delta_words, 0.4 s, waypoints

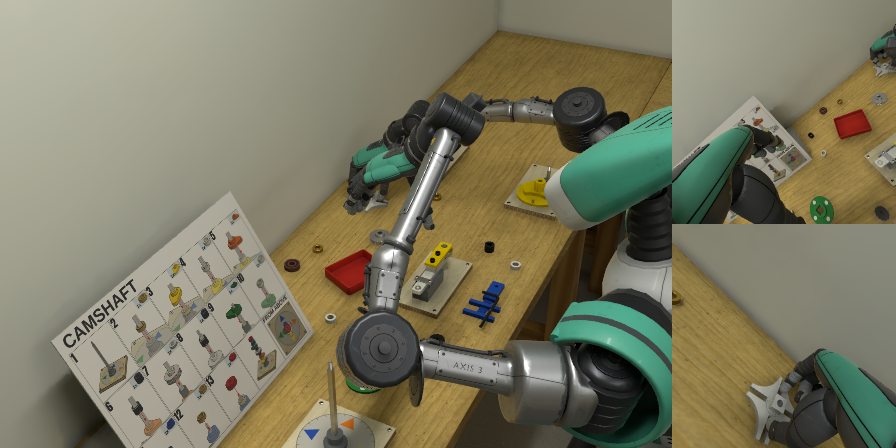R 27 1037 1589, 0 100 0, -94 0 34, 20, tips 15 22 124, 15 71 126, 6 44 74, -10 40 66, -21 39 59. L 57 757 1106, 0 100 0, 83 0 -55, 96, tips 15 12 123, 21 -106 124, 4 -106 125, -13 -107 122, -28 -104 102. Base. Camera 1059, -3 57 82, 100 4 0

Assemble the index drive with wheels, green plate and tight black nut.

R right 0 close 10t500506500i501490500m500500500r500500500l500500500 L right 0 B500500500
